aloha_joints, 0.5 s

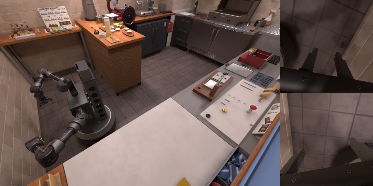R joints 120 51 -124 125 -71 10 -135, 431 -350 395, 0 0 -100, -91 -42 0, 110. L joints 119 51 -122 125 -73 9 83, 430 350 392, 0 0 -100, 97 23 0, 42. Torso joints 146. Base. Camera -89 1058 1580, -36 -60 -71, -86 51 0
[2.070, 0.894, -2.132, 2.181, -1.270, 0.158, 1.454, 0.38, 2.101, 0.888, -2.168, 2.179, -1.246, 0.171, -2.352, 1.00, 0.146, 0.000, 0.000, 0.000]

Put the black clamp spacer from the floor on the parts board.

[2.071, 0.894, -2.128, 2.181, -1.274, 0.161, 1.454, 0.38, 2.104, 0.888, -2.169, 2.179, -1.247, 0.172, -2.352, 1.00, 0.137, 0.000, 0.000, 0.000]
